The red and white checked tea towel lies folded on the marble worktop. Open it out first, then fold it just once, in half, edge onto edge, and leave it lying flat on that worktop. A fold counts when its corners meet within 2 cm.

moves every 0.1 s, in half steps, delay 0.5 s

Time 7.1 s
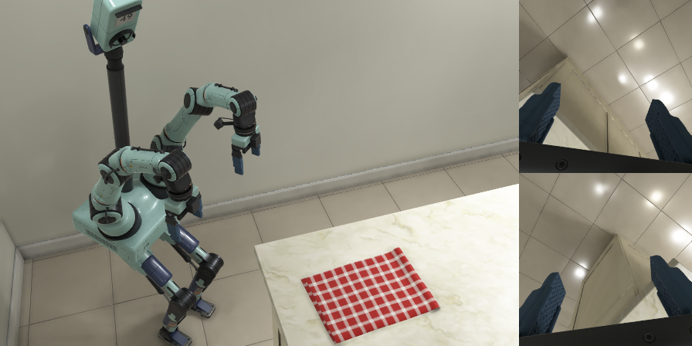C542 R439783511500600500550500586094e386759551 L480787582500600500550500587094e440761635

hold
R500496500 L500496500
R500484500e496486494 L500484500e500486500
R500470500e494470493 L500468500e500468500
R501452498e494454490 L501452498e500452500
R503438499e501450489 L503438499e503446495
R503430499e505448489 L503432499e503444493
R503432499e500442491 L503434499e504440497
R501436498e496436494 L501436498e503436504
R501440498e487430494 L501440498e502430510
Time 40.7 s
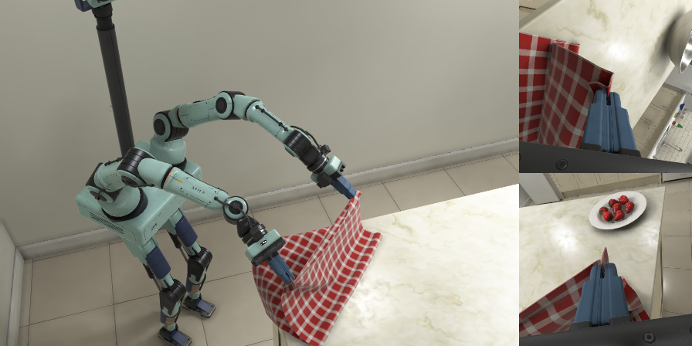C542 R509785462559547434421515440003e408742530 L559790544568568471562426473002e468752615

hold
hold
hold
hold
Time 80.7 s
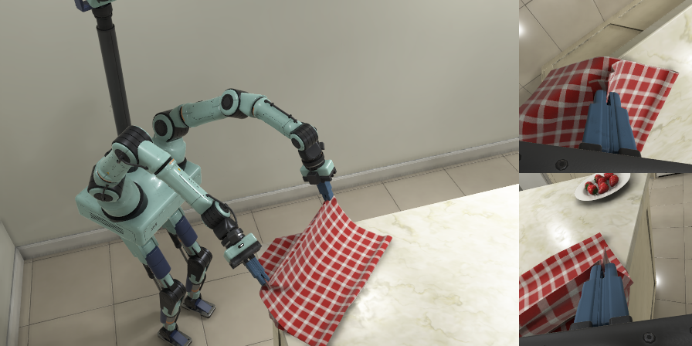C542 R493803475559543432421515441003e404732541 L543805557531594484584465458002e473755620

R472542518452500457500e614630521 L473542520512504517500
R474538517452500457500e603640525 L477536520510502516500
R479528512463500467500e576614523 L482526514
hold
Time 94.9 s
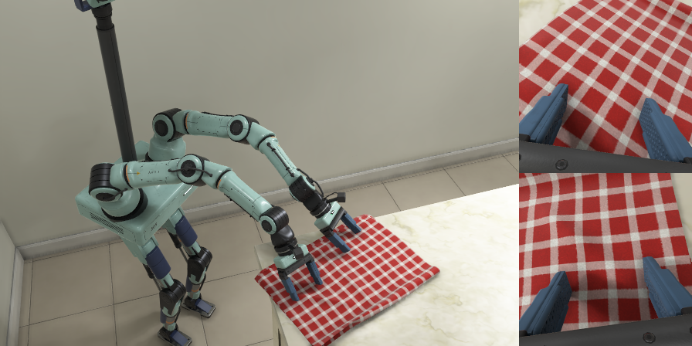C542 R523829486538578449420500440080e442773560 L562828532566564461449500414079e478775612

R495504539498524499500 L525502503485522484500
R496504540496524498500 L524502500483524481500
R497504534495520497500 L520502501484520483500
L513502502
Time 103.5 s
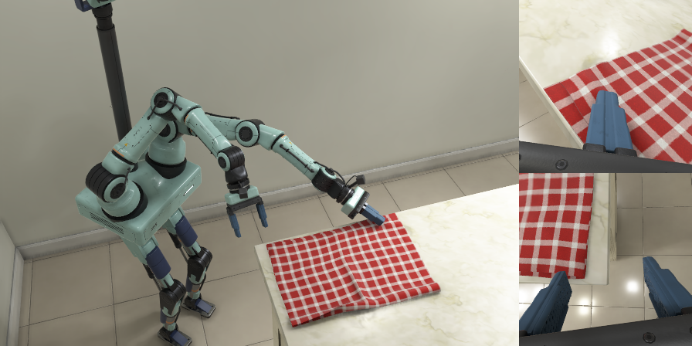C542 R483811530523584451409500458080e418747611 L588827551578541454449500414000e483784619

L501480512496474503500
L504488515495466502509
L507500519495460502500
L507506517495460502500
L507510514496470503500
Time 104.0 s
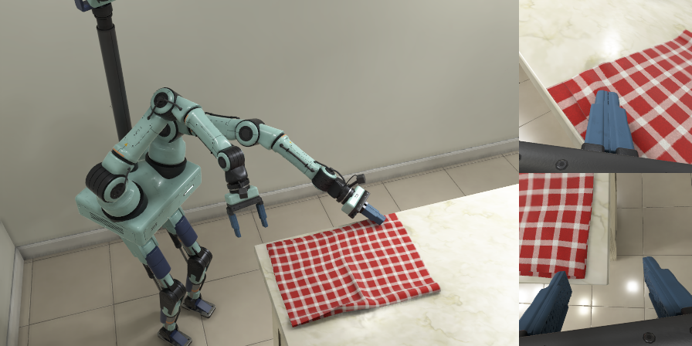C542 R483811530523584451409500458080e418747612 L589827551579542455451500413014e483784620

L503514508497482501500
L502516505
L499516502500496500500
L500510500
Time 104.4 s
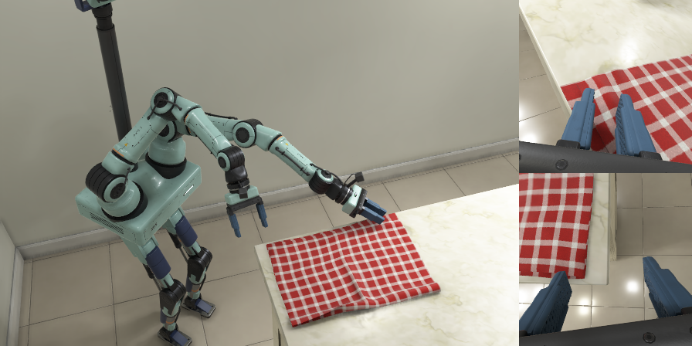C542 R483811530523584451409500458080e418747612 L589825554586542470468497405026e481782616

hold
hold
R500500500
hold
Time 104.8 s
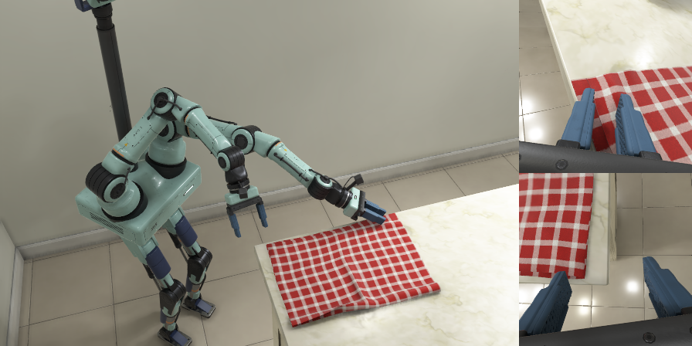C542 R483811530523584451409500458080e418747612 L590827555588542478478495402026e480786612

hold
L500506500504500502500
L500506500504500500497
hold
L499504502502502501497
L500504504
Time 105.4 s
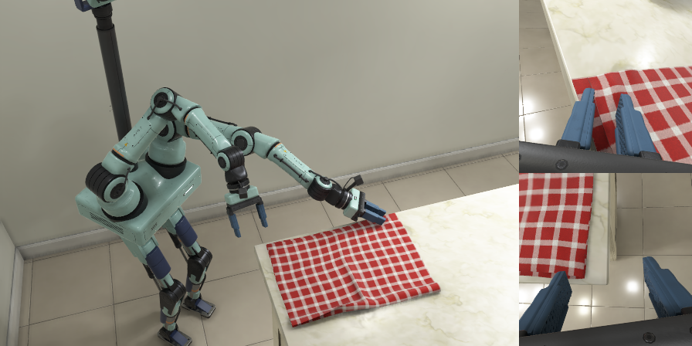C542 R483811530523584451409500458080e418747612 L590828555588542479479495402026e480787611

L502504505500500500496
L502504505500500500500
L502504505500500500497
L501504507499500502500
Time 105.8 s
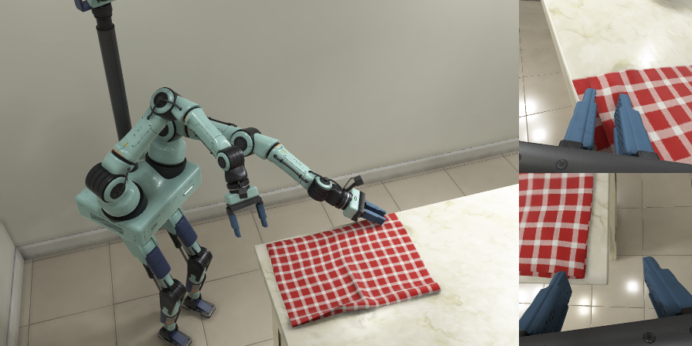C542 R483811530523584451409500458080e418747612 L590828555589542480479497402020e480788611

L501504507499500502497
hold
hold
hold
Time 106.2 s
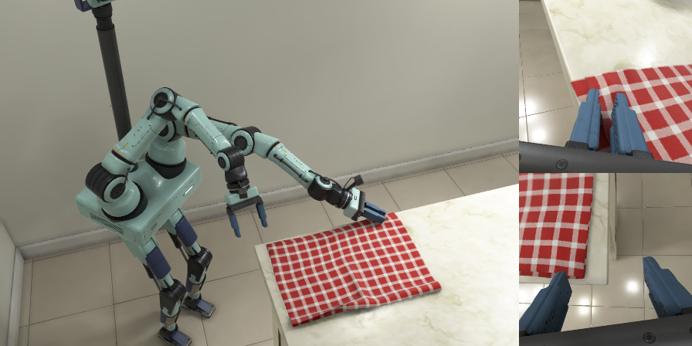C542 R483811530523584451409500458080e418747612 L590828556589542480479497402014e480787612

L500504500502500501507
L499504497502500501511
L500504496
L499504493502500501504
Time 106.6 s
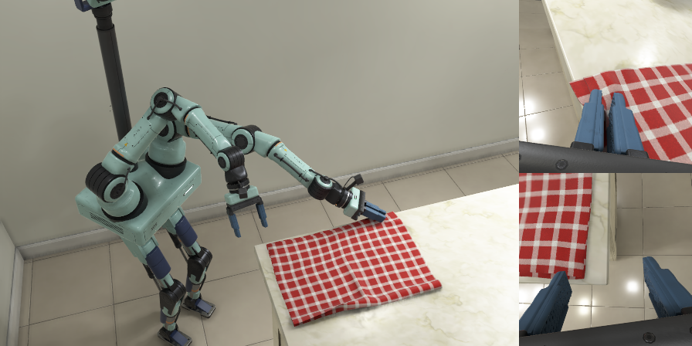C542 R483811530523584451409500458080e418747612 L590828556588542479479496402011e480786612

L497504492
L497504492
hold
hold
hold
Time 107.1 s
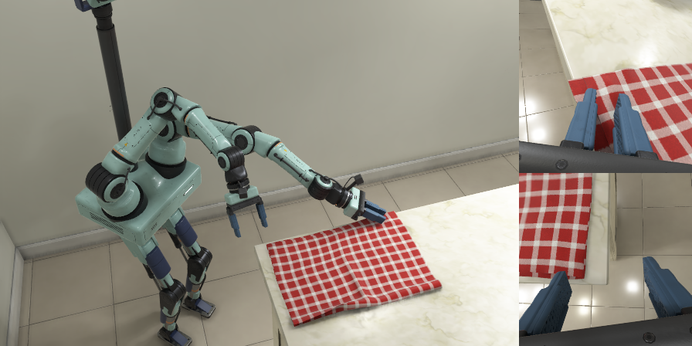C542 R483811530523584451409500458080e418747612 L590828556588542480479497402022e480787612

L499502497509500500500
L498502495517500497495
hold
L497502492510502498494
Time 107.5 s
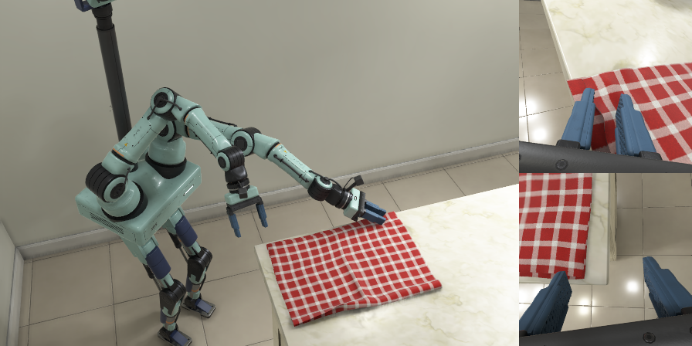C542 R483811530523584451409500458080e418747612 L590828555588542480479497402026e480788611

L499502493504500500500
L499502493504500500495
L499502493
L497502492502500501497
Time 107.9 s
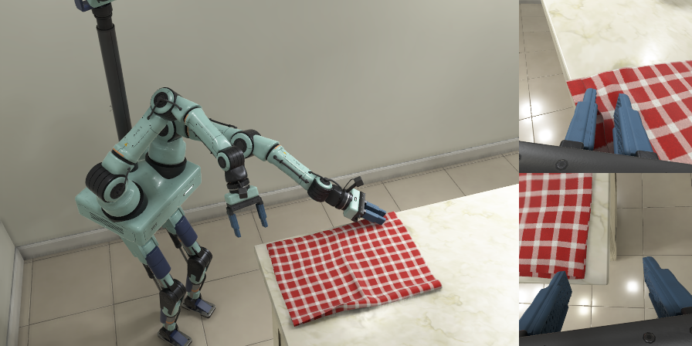C542 R483811530523584451409500458080e418747612 L590828555589542482479502402021e479789610

L498502490
L498502490500500500495
L497500492498500499500
L499500493497500501500
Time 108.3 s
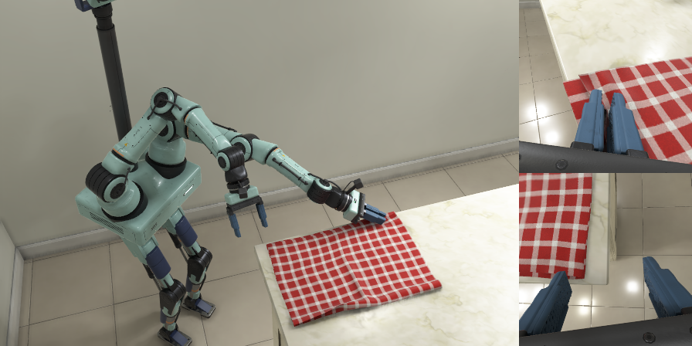C542 R483811530523584451409500458080e418747612 L590828554589542484479506402011e478792608

L500498496
hold
L501494498497500501500
L500492500
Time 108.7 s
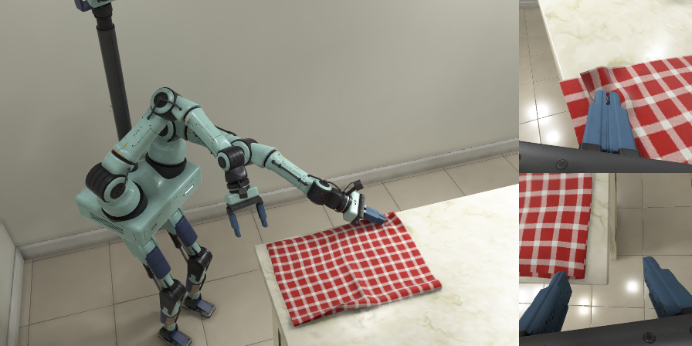C542 R483811530523584451409500458080e418747612 L589828552589542484479506402002e477795606

L500492500
L499494502498500499500
hold
hold
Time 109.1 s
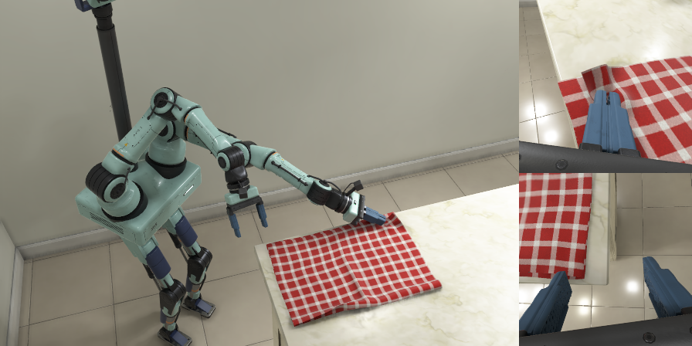C542 R483811530523584451409500458080e418747612 L589828552589543483479505402002e476797605

hold
hold
hold
L501498503497498501500
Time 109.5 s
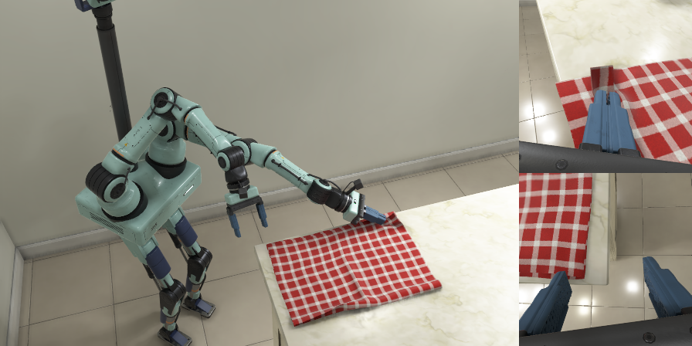C542 R483811530523584451409500458080e418747612 L589827552589542483479504402002e477794606

L498496508493496501500
L497494512490494502500
L498492514490492502500
L496494514490492502500
L497496516490492502500e507474519
L497498516490492502500
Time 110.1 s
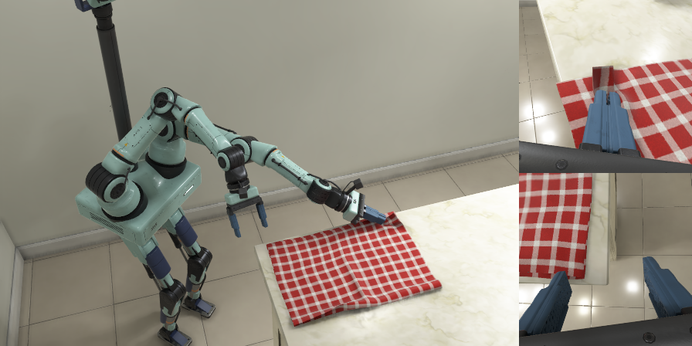C542 R483811530523584451409500458080e418747612 L589826552589542483479503402002e477793606

L498502519490492502500
L499502517490494502500
L497502516490494502500
hold
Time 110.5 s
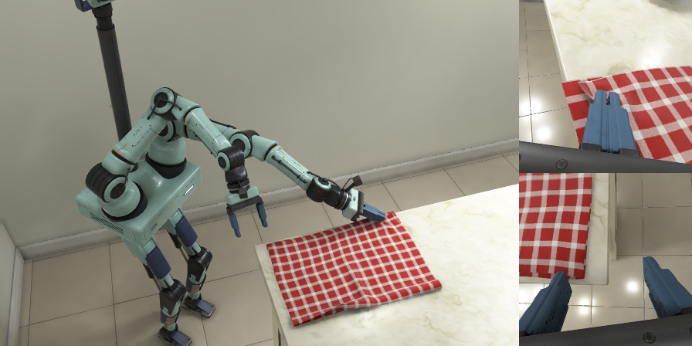C542 R483811530523584451409500458080e418747612 L589825554589542484483498401002e478788609

L499500506
hold
hold
hold
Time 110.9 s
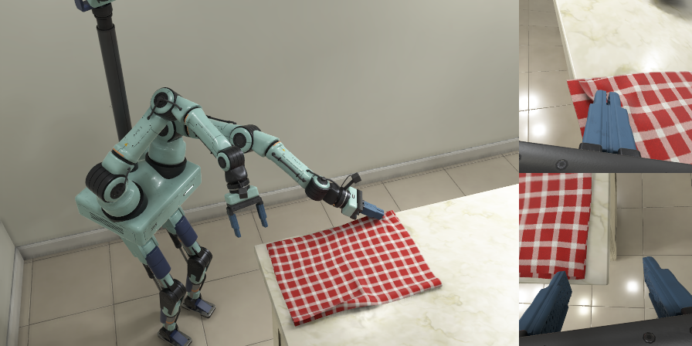C542 R483811530523584451409500458080e418747612 L588825557589542485487492401002e479784611

R533506467495496497500 L500502500503500499500
R566514436488494492496e548522450 L501504498504502500500
R595520408485492490500e569536429 L501506498505504498500
R604522399483492490496e573546422 L502508496504504500500
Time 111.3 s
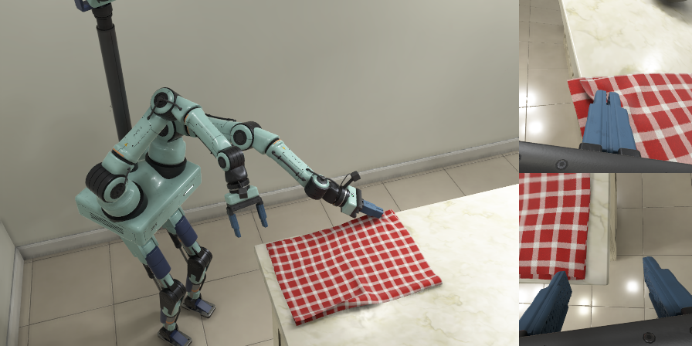C542 R483811530523584451409500458080e418747612 L588825558589542486489489401002e479782612

R604520397481490489500e572554419 L501506498505504498500
R605522400481490489500e567562415 L500506500504502500500
R604520399481490489500 L498508499504502500500
R603522400481490489496
R597526407483492490500 L499504497503502499500
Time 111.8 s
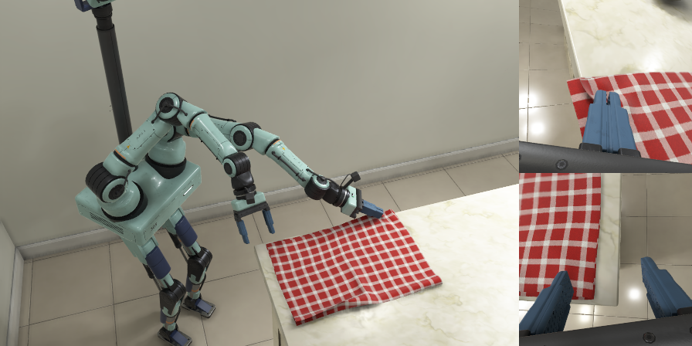C542 R491813522526581447410500455076e424749606 L588826558589542486488491401002e479783612

R588536418486492491500 L501504498503500499500
R568548441490494493500 L500504500504500500500
R547554462 L500504500
R526550482 L500504500
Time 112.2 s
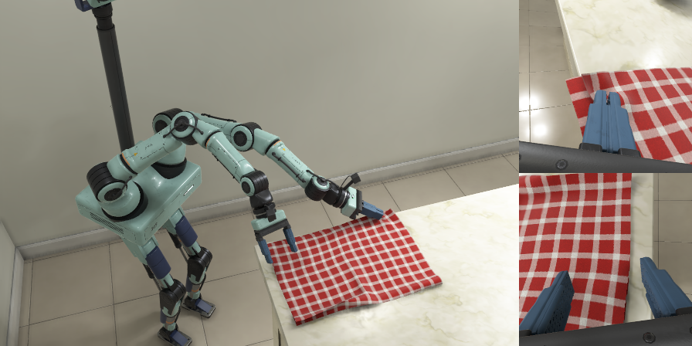C542 R508816506533574441413500451074e436759592 L588827558589542485486494401002e480783612

R513540491
R506524496 L500506500
L500504500502500501500
hold
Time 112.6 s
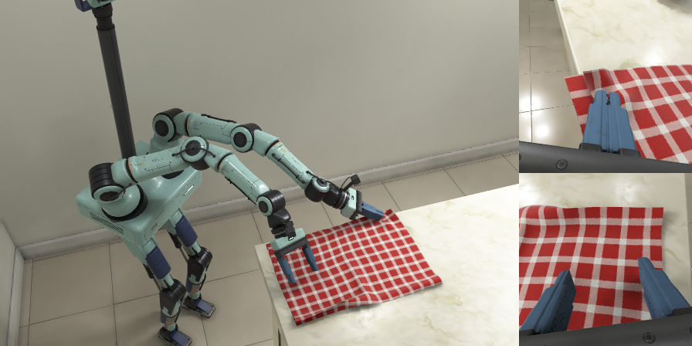C542 R522821492539567437415499448070e443773577 L588828557589542485486496401002e479784612

hold
L500506500500500500500
hold
hold
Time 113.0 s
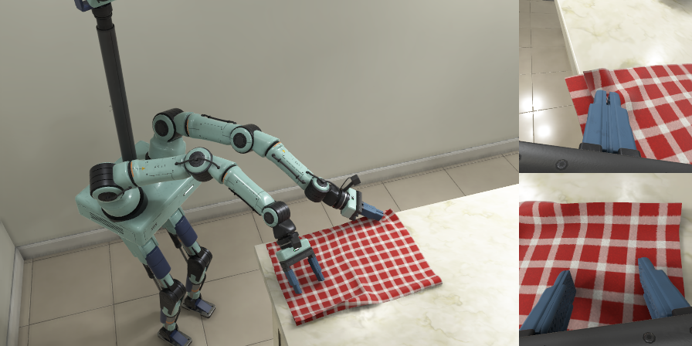C542 R526828489540566436415500447070e444779573 L588828557589542486486497401002e479784611

hold
hold
R498504499502502501500 L502504496
R495504497 L502504490500504500500
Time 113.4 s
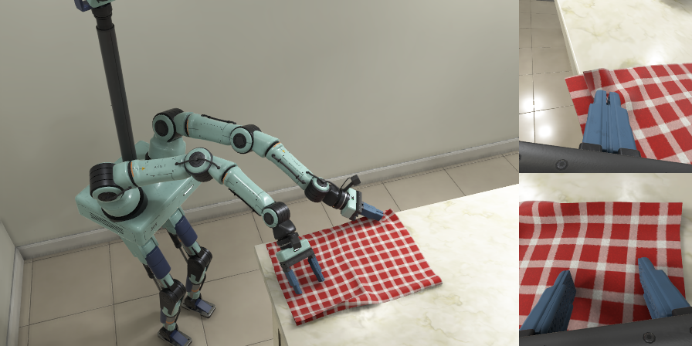C542 R526828489540565436415500447070e445779573 L588828557590542486486497401002e479784611

R492504494502504501500 L504504486
R488504492 L503506484499506502500
R486504491500504500500 L503506484499506502500
R488504492500504500500 L503506484499506502500
R488504492500504500500 L504504482500506500500
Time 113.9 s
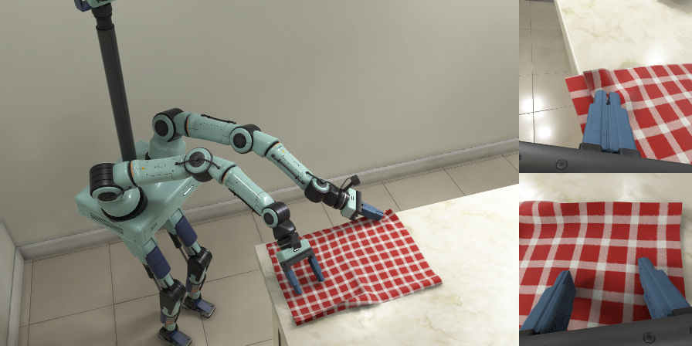C542 R526828489540565436415500447070e445779573 L588828557590542486486497401002e479784611

R489504490 L504504482500508500500
R489504490501506503500 L502504481502508501500
R489506490 L503506484502508501500
hold
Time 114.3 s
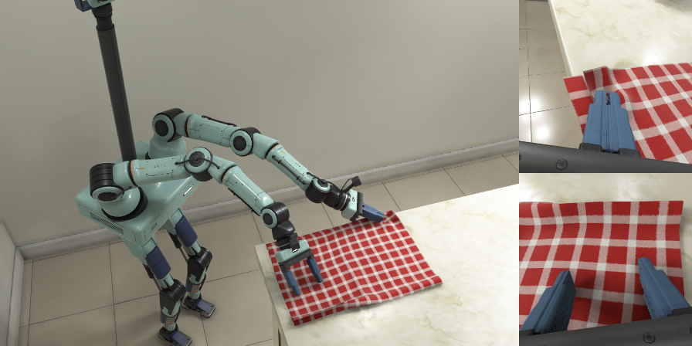C542 R524828488539566435414500448070e444779574 L589828555589542484483497401002e479787610

hold
hold
hold
hold
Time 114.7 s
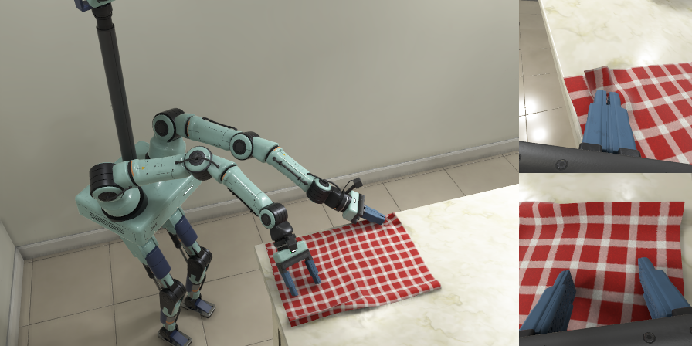C542 R523828487538565435414500450070e444778574 L589828552589542480479497402002e479790609

L500504500507500499510
L501504503514500498515
L500502504514500498500
L503502508510500498509
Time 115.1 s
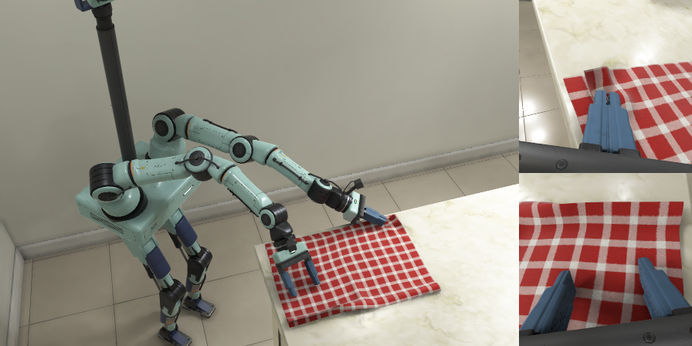C542 R522828487537565434413500451070e444779574 L590828551588542479477498403002e478793608

L503502512
L505502513502500501510
L504502515
L504504515
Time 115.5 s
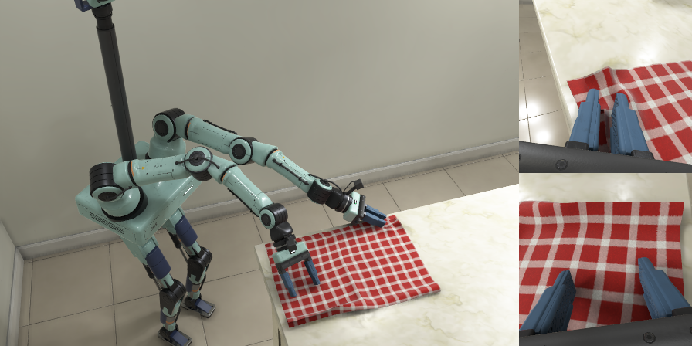C542 R522828487537565434413500451070e444779574 L590828551589542480477502403017e478794607

L503504512
hold
hold
hold
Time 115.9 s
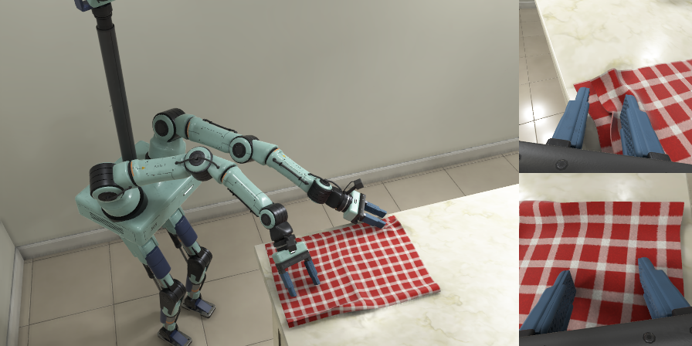C542 R522828487537565434413500451070e444779574 L590828553589542481477505403036e478793608

L501500503
L502498505
L504498511502502501500
L505498513
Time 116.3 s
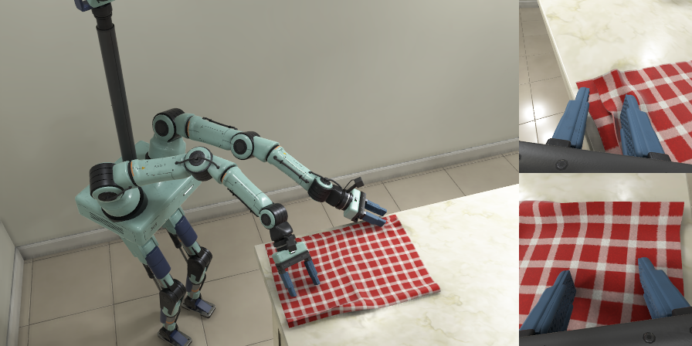C542 R522828487537565434413500451070e444779574 L590828555589542481477505403036e479790610

L506500516500504500500
L506500516500504500500
L506500516500504500500
L505500513500504500500
L506502512
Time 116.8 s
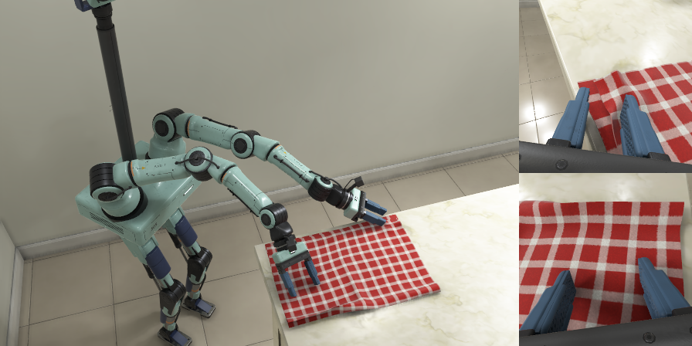C542 R522828487537565434413500451070e444779574 L591827556589542481477505403036e479789610

L503506508
hold
hold
hold
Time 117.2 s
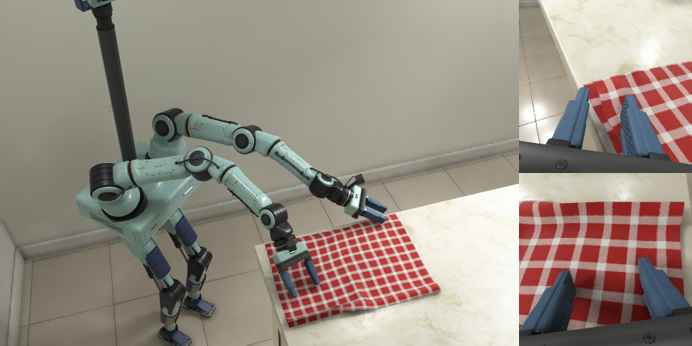C542 R522828487537566434413500451070e444779574 L591827558588542479475505403036e481786613

R498504499
hold
hold
R498492499 L499492502
